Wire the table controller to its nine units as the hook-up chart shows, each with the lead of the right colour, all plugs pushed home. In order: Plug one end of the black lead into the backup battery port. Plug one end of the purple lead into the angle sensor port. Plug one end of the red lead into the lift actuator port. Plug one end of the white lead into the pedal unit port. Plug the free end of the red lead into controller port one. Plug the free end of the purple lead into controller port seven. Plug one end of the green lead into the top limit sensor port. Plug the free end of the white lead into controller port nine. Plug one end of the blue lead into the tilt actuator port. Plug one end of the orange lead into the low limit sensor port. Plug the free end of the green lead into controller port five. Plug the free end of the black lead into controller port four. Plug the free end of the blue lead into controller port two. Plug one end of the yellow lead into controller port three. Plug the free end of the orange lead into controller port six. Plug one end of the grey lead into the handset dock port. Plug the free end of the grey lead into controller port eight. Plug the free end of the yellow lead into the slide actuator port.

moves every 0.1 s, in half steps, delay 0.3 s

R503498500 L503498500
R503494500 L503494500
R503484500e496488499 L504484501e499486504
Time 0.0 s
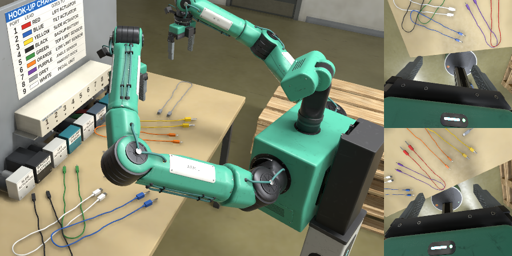C534 R500688656499600500561500579110e585673662 L464680539500600500560500580110e475667455

R504472498e497474500 L504470501e499470504
R506460499e497462497 L506458499e499462504
R504450501e495458493 L504450498e499458507
R503450500e492458494 L503450500e498458509
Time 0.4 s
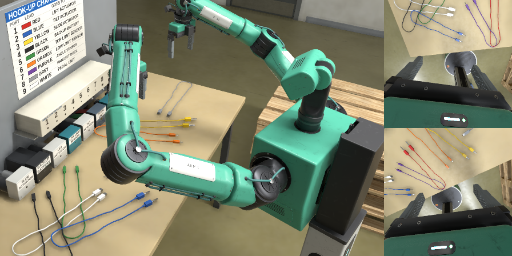C534 R500685656499600500561500579110e585672662 L464678539500600500560500580110e475666455

R503456500e494462498 L503456500e498460506
R503458500e494460498 L503456500e498458506
R503458500e497460497 L504456501e499458504
R504458501e497460497 L504458501e499460504
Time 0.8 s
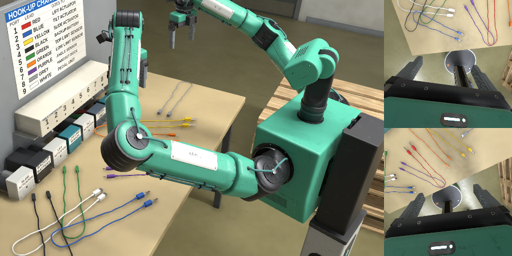C534 R501675656499600500561500579110e585663662 L464668539500600500560500580110e475657456

R504460501e496462499 L504460501e498462506
R503458500e496462499 L503458500e498460506
R503456500e494460498 L503456500e499458504
R504456498e495460496 L503456500e499458504
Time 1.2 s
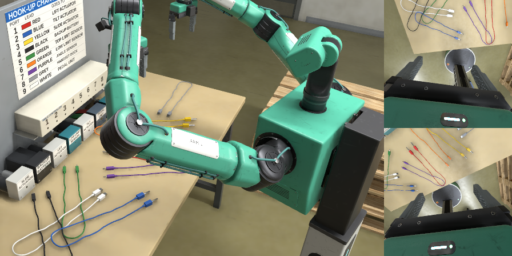C534 R501666656499600500561500579110e585653662 L464659539500600500560500580110e475647456

R506458499e497462497 L506458499e499460504
R504468501e497468500 L506466499e497464503
R504480501e497478503 L503480500e496474502
L502492501
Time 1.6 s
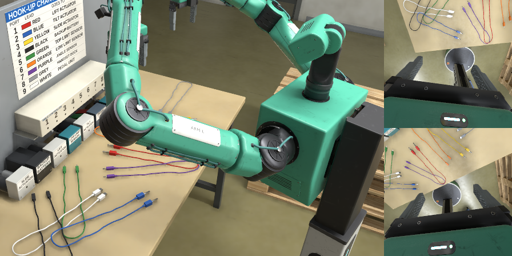C534 R500657656499600500561500579110e585644662 L464649539500600500560500580110e475638456

hold
R503498500
hold
hold
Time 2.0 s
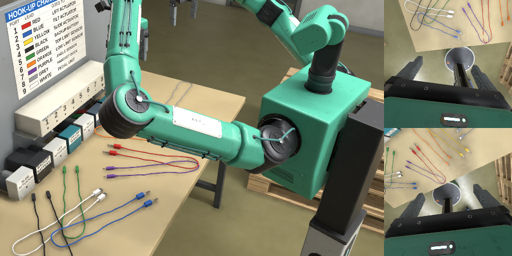C534 R501654656500600500561500579110e585639663 L464646539500600500560500580110e475633455

B500500501
B500499506
B501497513
B502495521
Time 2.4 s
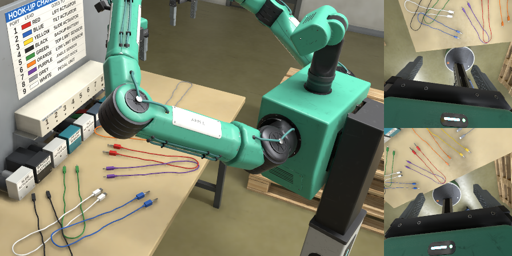C534 R500653656499600500561500579110e585639662 L464646539500600500560500580110e475633455

B502493528
B503491536
B504490543
B504488549
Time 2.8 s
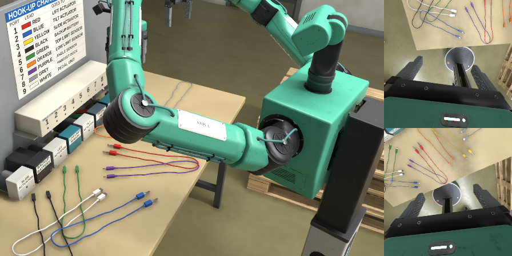C534 R495653652499600500557500582110e580639662 L464646533500600500556500583110e478632451

B504487555
B505486561
B506484566
B506483569
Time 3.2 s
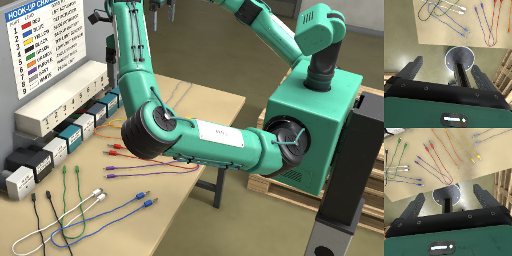C534 R479653639500600500545500589110e564639662 L466646517500600500544500590110e490632439

B506483574
B507482577
B507481579
B507481580
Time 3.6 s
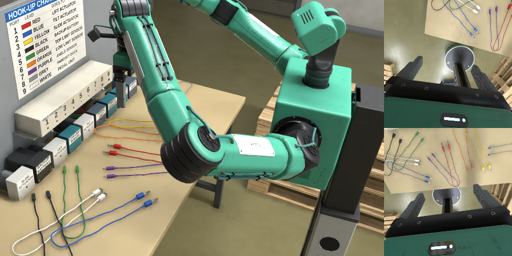C534 R458653613500600500523500597110e533639653 L474646491500600500522500598110e519632420

B507481582
B507481581
B507481580
B507482579
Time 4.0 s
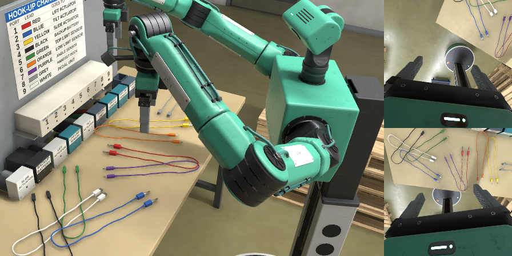C534 R445653585500600500501500600110e512639643 L486646469500600500500500600110e542633410

B507482577
B507483574
B506483571
B505484566
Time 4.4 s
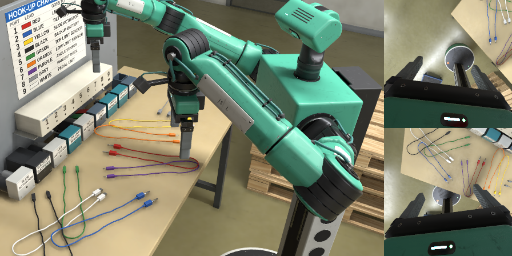C534 R437653550500600500476500597110e488639623 L506646448500600500476500597110e574633405

B505486561
B505487555
B504488550
B503490544
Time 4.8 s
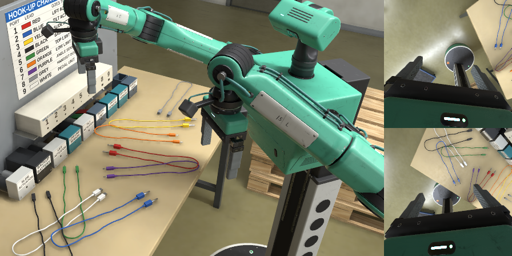C534 R438653520500600500456500590110e471639601 L527646435500600500456500590110e603633407

B503492536
B503493529
B502494522
B501496514
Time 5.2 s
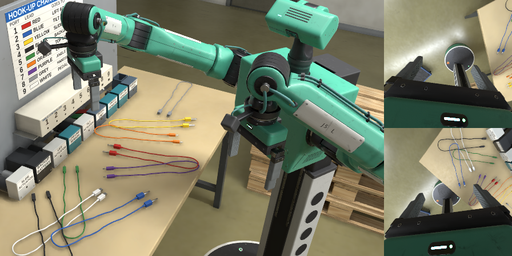C534 R442653499500600500443500583110e463639583 L543646428500600500443500582110e624633412

B500499506
hold
hold
hold
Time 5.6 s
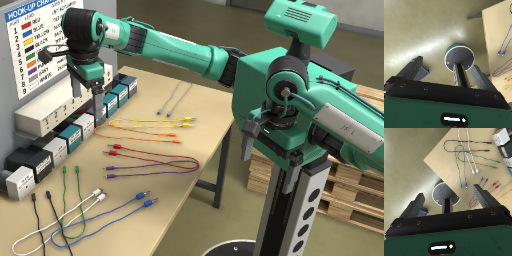C534 R444653491500600500439500579110e460639575 L549646426500600500438500579110e632633416

hold
hold
hold
R503502503498502499500
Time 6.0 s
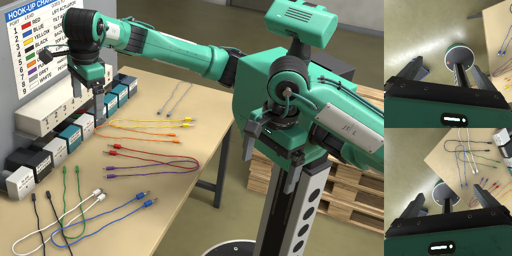C534 R445653491500600499439500579110e460639574 L549646426500600500438500579110e633632416

R504506498495506496500
R504510495494508492500
R505512494490512490500e495512503
R508516491489516486500e494512508
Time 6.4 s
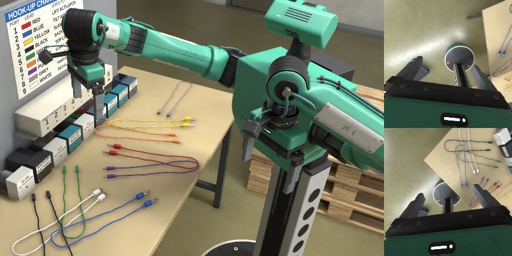C534 R445654491501600499440502580110e460639575 L549646426500600500438500579110e632632416

R510520488487520481500e491518508
R513520485485522477500e490520510
R514520483485526475500e488526511
R517520483486530470500e487530513
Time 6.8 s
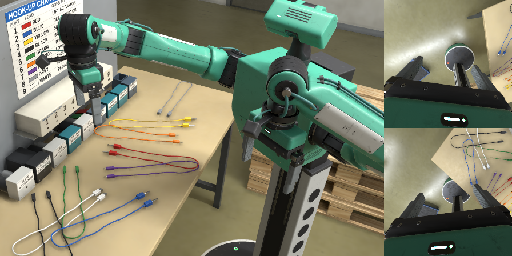C534 R446657488510599491449513585110e458642576 L549646426500600500438500579110e632633416

R519518480485534465500e486534514
R518512478484540459500e485534519
R518510478487542453500e487536523
R516506480489544447500e487536525
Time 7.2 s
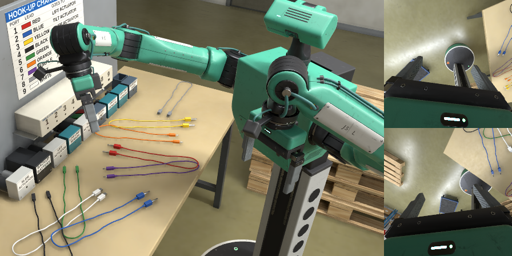C534 R449662483527593476473531591110e456647580 L549646426500600500438500579110e632633416

R514500480491548441500e486542527
R507492482493550435500e486546533
R501486486497550428500e488546534
R492480488501552420500e487546531
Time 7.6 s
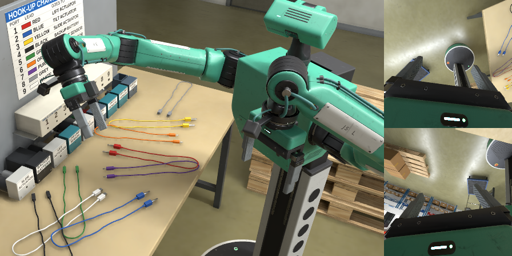C534 R453664478547576455518541589110e452654586 L549646426500600500438500579110e632633416

R481476492506552414500e491546536
R467474496509550407500e492548535
R453476500510548400500e494550536
R438478506511546395500e497548544
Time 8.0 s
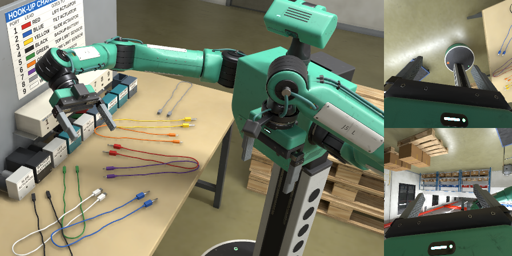C534 R452661474560544433569515571110e449663594 L549646426500600500438500579110e633632416

R423486515513544389500e499550546
R410492525512540384500e502546551
R398506533511536380500e505546551
R387520540510534374500e506540549
